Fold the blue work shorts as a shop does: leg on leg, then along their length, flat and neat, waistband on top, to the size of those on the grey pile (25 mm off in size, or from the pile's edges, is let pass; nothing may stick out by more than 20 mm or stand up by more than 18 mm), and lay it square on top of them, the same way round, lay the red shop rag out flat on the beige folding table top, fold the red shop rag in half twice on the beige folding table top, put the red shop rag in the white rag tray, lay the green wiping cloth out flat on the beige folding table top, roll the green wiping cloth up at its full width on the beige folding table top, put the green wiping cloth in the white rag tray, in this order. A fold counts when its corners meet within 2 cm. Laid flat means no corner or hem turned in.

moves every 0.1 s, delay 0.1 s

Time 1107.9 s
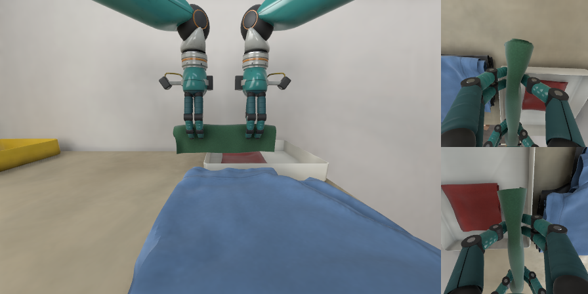C514 R521516346500600500499500400016t500484645i512516647m488516647e574446296 L486516346500600500501500600017t500517645i512483646m488483646e429448297 E500514

R523500506 L523500505
R524500506 L523501505
R523500506 L522501505
R520501505e510499497 L521501505
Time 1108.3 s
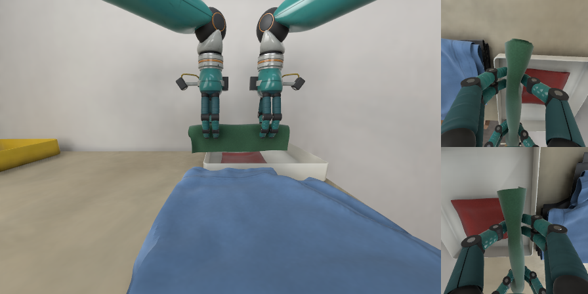C514 R531516349499600500499500400016t500484645i512516647m488516647e580447294 L496516348500600500501500600017t500517645i512483646m488483646e438450299 E500514

R518501505 L519501505
R516500505 L517501505
R515501505 L515502506
R514501505 L514501506
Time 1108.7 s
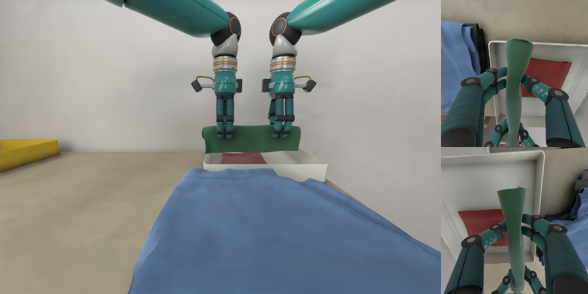C514 R539517351499600500499500400016t500484645i512516647m488516647e584448293 L504517351500600500501500600017t500517645i512483646m488483646e449453299 E500514

R512504505 L512503505
R511507505 L511507505
R509508504 L510509505
R507508504 L508508504
